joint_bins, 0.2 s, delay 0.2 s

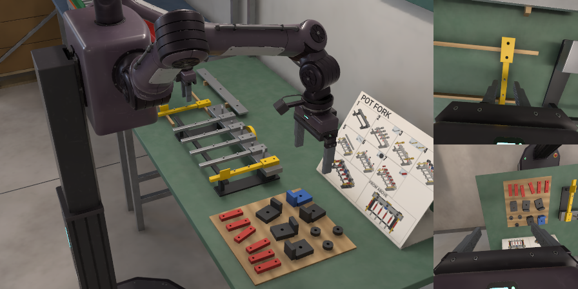R joints 1 132 -8 106 -71 38 109, 383 -475 365, 0 0 -100, 0 100 0, 110. L joints 94 75 -123 95 -61 -1 -70, 404 447 68, -1 0 -100, 2 -100 0, 34. Torso joints 854. Base. Camera -221 -1352 1084, 32 77 -55, 92 -40 -3

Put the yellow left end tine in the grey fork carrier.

128 128 128 128 128 128 128 255 120 123 127 123 139 127 128 78 128 128 128 128
